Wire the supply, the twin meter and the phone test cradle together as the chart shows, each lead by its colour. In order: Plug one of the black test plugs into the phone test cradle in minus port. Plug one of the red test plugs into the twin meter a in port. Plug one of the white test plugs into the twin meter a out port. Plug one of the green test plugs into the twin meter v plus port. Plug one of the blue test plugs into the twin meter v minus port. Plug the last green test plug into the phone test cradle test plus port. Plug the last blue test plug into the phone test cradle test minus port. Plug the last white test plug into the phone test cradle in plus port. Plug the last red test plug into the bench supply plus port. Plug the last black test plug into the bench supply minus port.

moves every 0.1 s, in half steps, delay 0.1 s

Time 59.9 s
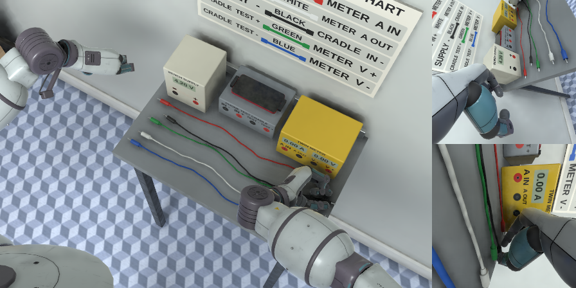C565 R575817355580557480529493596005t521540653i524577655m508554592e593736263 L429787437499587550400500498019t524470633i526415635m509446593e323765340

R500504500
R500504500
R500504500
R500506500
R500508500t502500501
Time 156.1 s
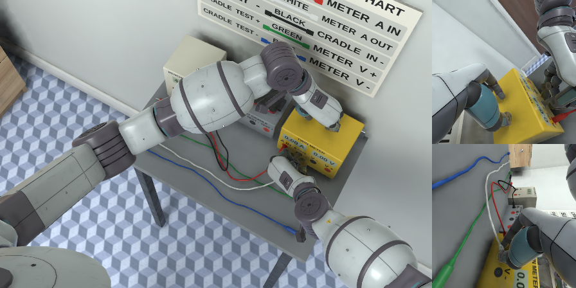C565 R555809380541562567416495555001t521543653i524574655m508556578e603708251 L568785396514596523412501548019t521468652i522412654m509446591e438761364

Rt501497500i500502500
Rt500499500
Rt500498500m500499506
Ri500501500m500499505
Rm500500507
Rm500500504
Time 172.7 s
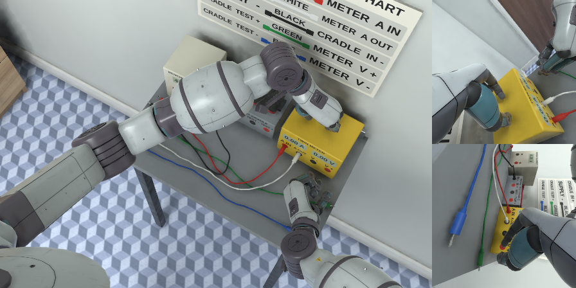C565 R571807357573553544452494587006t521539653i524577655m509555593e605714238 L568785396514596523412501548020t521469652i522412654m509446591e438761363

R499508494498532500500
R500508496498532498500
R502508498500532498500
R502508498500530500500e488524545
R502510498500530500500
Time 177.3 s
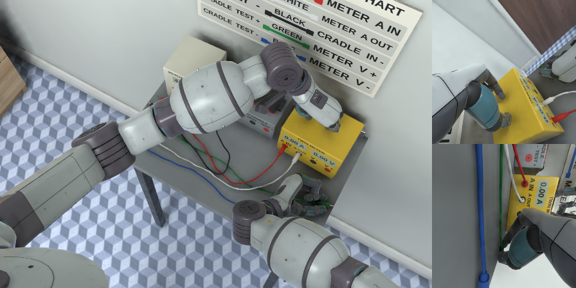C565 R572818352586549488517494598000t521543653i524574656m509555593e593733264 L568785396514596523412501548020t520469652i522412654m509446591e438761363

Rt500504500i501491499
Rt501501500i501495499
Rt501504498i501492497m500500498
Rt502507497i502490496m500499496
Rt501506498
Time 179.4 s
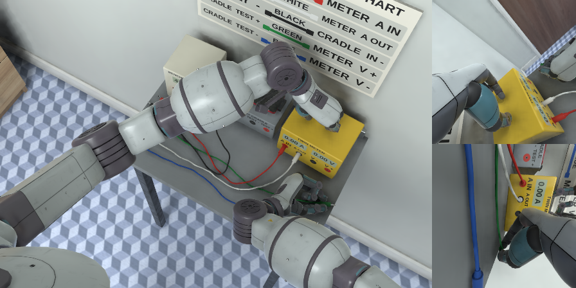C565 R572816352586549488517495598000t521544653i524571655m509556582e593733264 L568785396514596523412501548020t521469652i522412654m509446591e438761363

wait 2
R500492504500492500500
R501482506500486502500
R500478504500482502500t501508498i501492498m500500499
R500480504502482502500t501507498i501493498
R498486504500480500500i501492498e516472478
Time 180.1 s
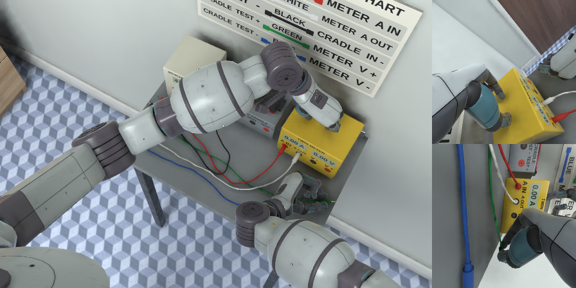C565 R572812353587550497507495600000t521545653i524571656m509556581e597728259 L568785396514596523412501548020t521469652i522412654m509446591e438761363

R501492506500478500500
R499494506500476502500i501493498
R501496506500476502500i501492498
R501496506500474500500t502509498i502491497m500500499
R501498506500472500500t502510497i502489496e515472466
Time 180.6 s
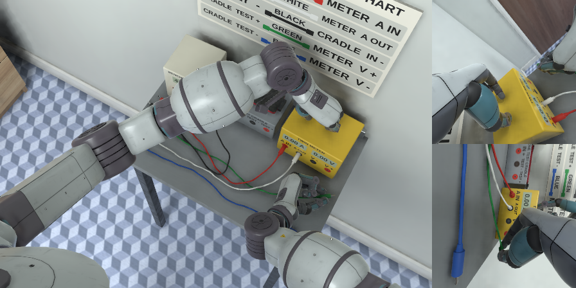C565 R571809355585550515486495599000t521545653i524571656m509556581e600722251 L568785396514596523412501548020t521469652i522412654m509446591e438761363

R501498506500470502500t502511497i502488496m500500498
R503498506500470502500t502513496i502487496
R503500506500468500500t502514495i502486495
R503502508500468500500
R503504508500468502500t502513496e510476463
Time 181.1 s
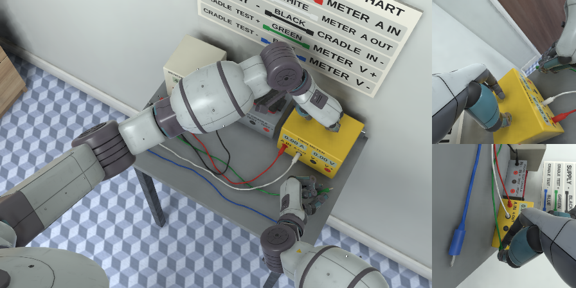C565 R570808357578549538459495591000t522545653i525570655m509556579e604716241 L568785396514596523412501548020t520469652i522412654m509446591e438761363

R505502508500468502500
R507502507500468502500
R505504508500470502500
R507504507498472500500 L498524504
R507504509498474500500
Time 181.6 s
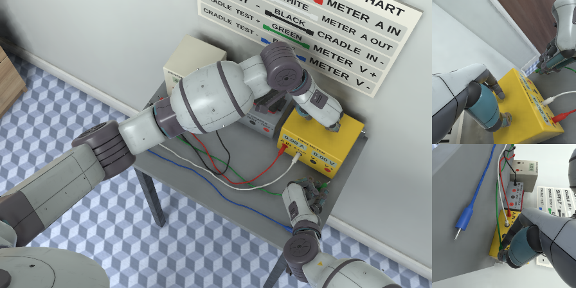C565 R569808359565550558436494576000t521545653i524570655m509556579e605712233 L568785396514596523412501548020t520469652i522412654m509446591e438761363

R509504509500476502500e502492480
R507506509500478502500
R507504509500478500500
R507506507500480500500
R507506507500482502500t502512496i502488496
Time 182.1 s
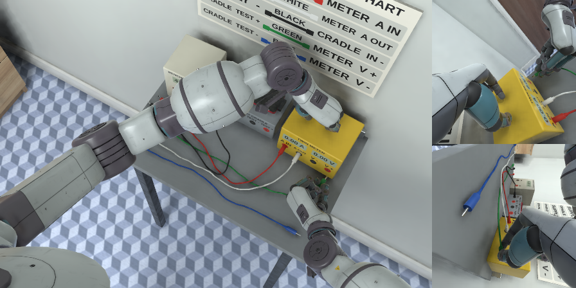C565 R570809361551549570421495561000t521545653i524570655m509556579e606711227 L568785396514596523412501548020t521469652i522412654m509446591e438761363

R507504507500484502500t502511497i502489497
R507506505498490500500t501507498i501493498
R504504504t501506498i501494498m500500501
R500502504500498500500i501493498
hold
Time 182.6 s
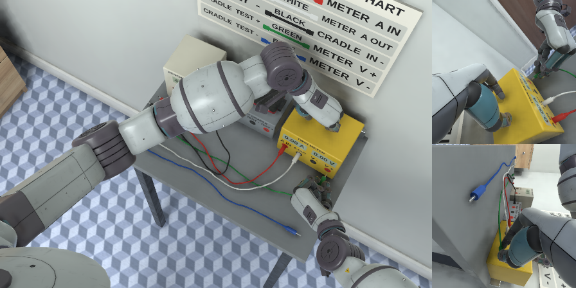C565 R571809362544550574416495554000t522545653i524571656m509556579e605713225 L568785396514596523412501548020t521469652i522412654m509446591e438761363

hold
hold
hold
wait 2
R505502506498496502500
R505502508498492502500
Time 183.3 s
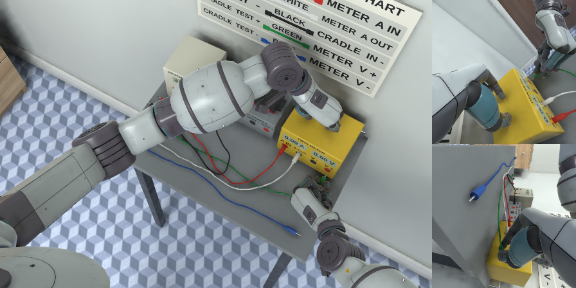C565 R571809362544550575415495553000t522545653i524571656m509556580e605713225 L568785396514596523412501548020t521469652i522412654m509446591e438761363

R507502509498492502500
R507502509498494502500
R505502510498496502500
R505504508498498500500
R505504508
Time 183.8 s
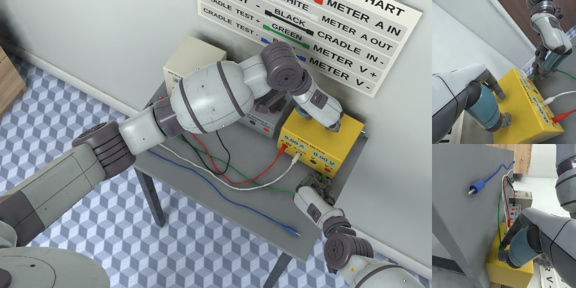C565 R572809364539552576413494548000t522545653i524571656m509556580e605715224 L568785396514596523412501548020t520469652i522412654m509446591e438761363

hold
R505502506
R505502506
R505504506
R505504506
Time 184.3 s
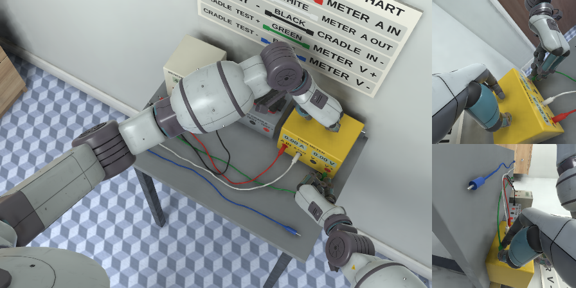C565 R572809365539552576413495548000t522545653i524571656m509556580e605715224 L568785396514596523412501548020t520469652i522412654m509446591e438761363

R505502506
R505502508t501507498i501492497m500500501
Rt501508498i501490497
R502502502t501510498i501489497m500500499
Rt501510497i502489496
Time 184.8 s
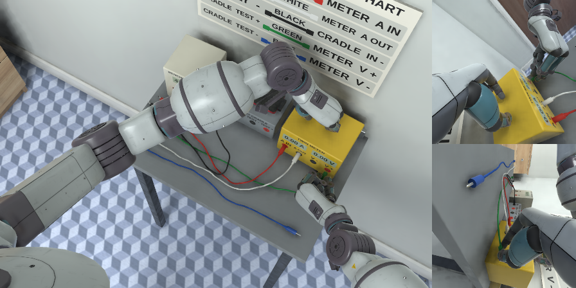C565 R572809365539552576413495548000t522545653i524571656m509556580e605715225 L568785396514596523412501548020t520469652i522412654m509446591e438761363

R502504502
Ri502489496
hold
hold
Rt501509497i501490497
R502504504t501508498i501492498
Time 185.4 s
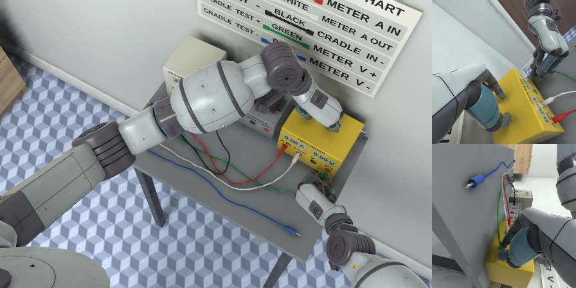C565 R573809365539552576413495548000t522546653i524570655m509556579e605715224 L568785396514596523412501548020t520469652i522412654m509446591e438761363

R503502506
R505502506i502490497
R505502508t501510497i502488496
R507502509t501511496i502486495
R507502509t501513496i502485495
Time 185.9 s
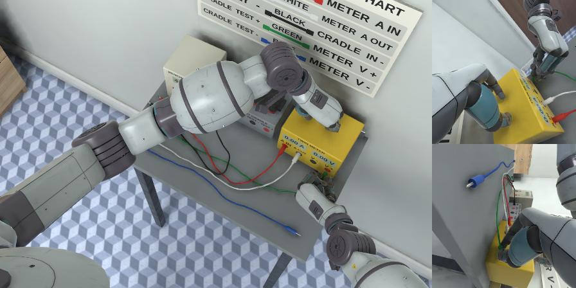C565 R573809366539552576413495548000t522546653i524570655m509556579e605715225 L568785396514596523412501548020t520469652i522412654m509446591e438761363

R507504509t501515495i503484494
Rt501517494i503482493
R507502509
R509502511
R509502511
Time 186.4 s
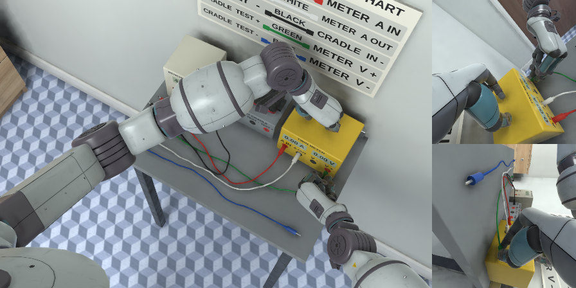C565 R573809366539552576413494548000t522546653i524570655m509556579e605715225 L568785396514596523412501548020t520469652i522412654m509446591e438761363

R509502513
R509502513 L498526504
R511502513
R512502515
R512504517
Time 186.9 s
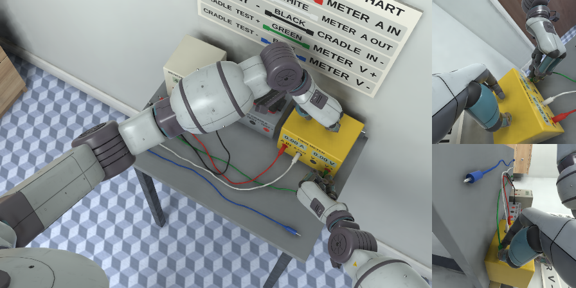C565 R573809367538552576412495548000t522546652i524570655m509556579e605716225 L568785396514596523412501548020t520469652i522412654m509446591e438761363

R512504517
hold
R509504513
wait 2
R507504509
R505504508
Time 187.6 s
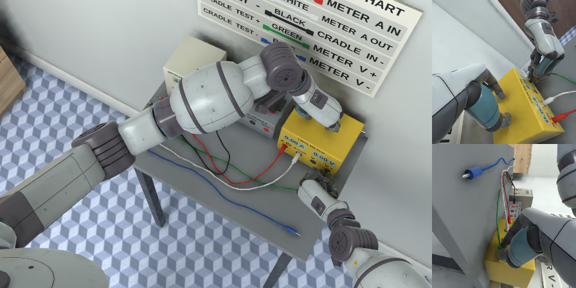C565 R574809368539552576413494548000t522547652i524569655m509556579e605716226 L568785396514596523412501548020t520469652i522412654m509446591e438761363

R505504506
R502504502
R500504500
R500504498t501514495i502485495
Rt501509497i501491497
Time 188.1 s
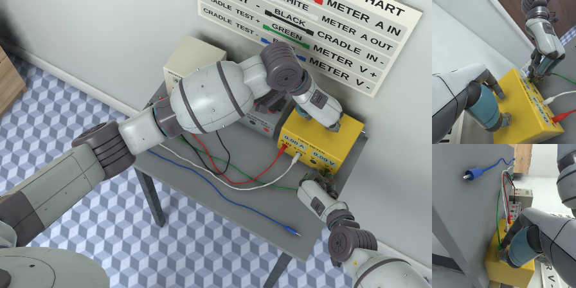C565 R574809367539552576413494548000t521547652i524569655m509556579e605716225 L568785396514596523412501548020t520469652i522412654m509446591e438761363

Rt502510497i502489496
Rt503512496i502486495 L498524504
Rt503514496i503484495
Rt503515495i503483494
Rt503516495i503482494
Ri503482493
hold
Rt503512496i502487495
Rt501504499i501496499
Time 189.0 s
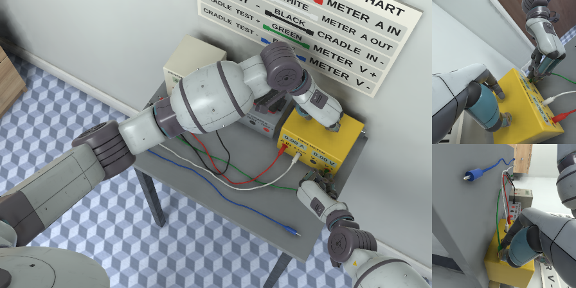C565 R574809367539552576413494548000t520546653i524571656m509556579e605716225 L568785396514596523412501548020t520469652i522412654m509446591e438761363

Rt500499500i500501500
hold
Rt501499500i500500499
Rt501499500i500500499
Rt501497500i500502500
Rt501493500i499507500m500499503
Rt502492500i499507500m500500505
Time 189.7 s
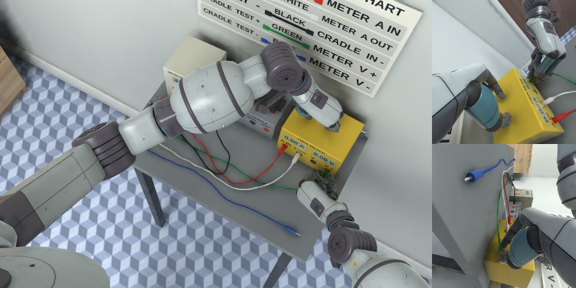C565 R573809367539552576413495548002t520542653i524574655m509555580e605716225 L568785396514596523412501548020t520469652i522412654m509446591e438761363

Rt501496501i499504500m500497507
Rt501500501i500500499m500499508
Ri500499500m500501505
Ri500499500m500502504
Rm500500503
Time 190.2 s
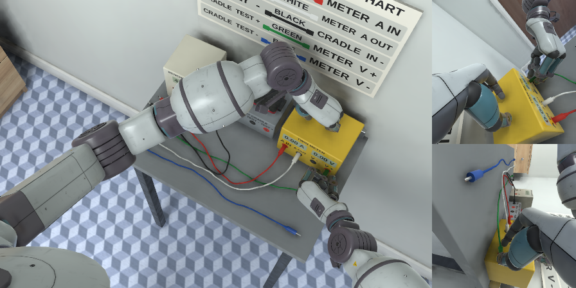C565 R574809367539552576413495548007t521539654i523578655m509555589e605716225 L568785396514596523412501548020t520469652i522412654m509446591e438761363

Rm500500503
R500500502
R500486496
R497470488
R492468485500504502500
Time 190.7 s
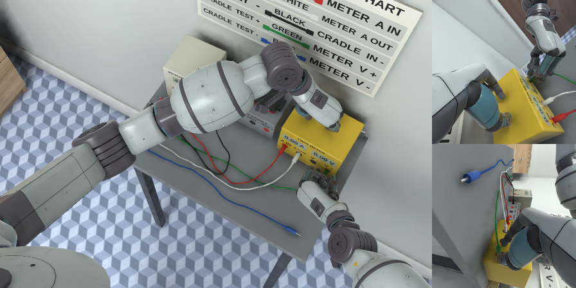C565 R573806365539552576413495548006t521539654i523577655m509555592e605713223 L568785396514596523412501548020t520469652i522412654m509446591e438761363

R488476485498510502500
R486484481496516502500
R486486479496518502500e505454514
R484490475496520502500
R484490475496522500500e502480504
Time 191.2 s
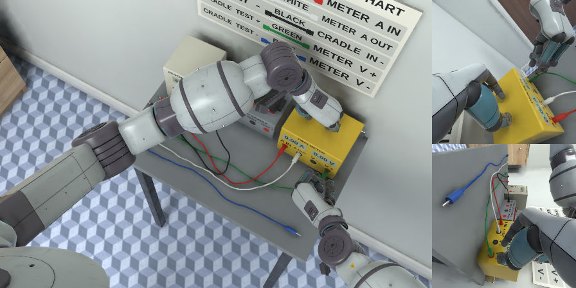C565 R570800359548554569420494560006t521539654i523577655m509555592e607703224 L568785396514596523412501548020t521469652i522412654m509446591e438761363

R484496475496522500500e502500498
R484498479496524502500e500514498
R482502480498526500500
R482502482500526498500e497522510
R482506482500528498500
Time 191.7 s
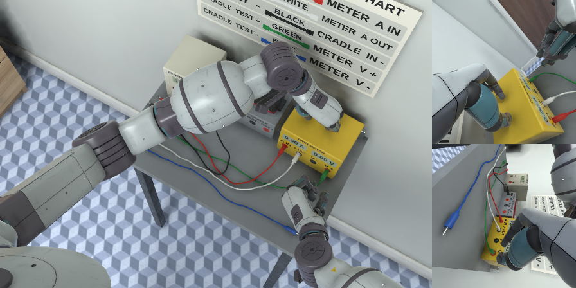C565 R565799352562556556436495576006t521539654i523577655m509555592e606706225 L568785396514596523412501548020t520469652i522412654m509446591e438761364

R482506482500530500500
R480508482502530500500
R482508482502530498500e494526545
R480508482500530498500
R480508484500532498500
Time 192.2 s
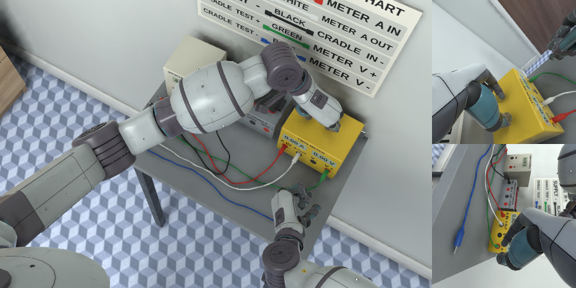C565 R561800346575555537459495591006t521539654i523577655m509555592e605712234 L568785396514596523412501548020t520469652i522412654m509446591e438761363

R481510486500532498500
R481512490500532498500
R481512490500532498500
R481512492502532498500e478542564
R483514494502532498500
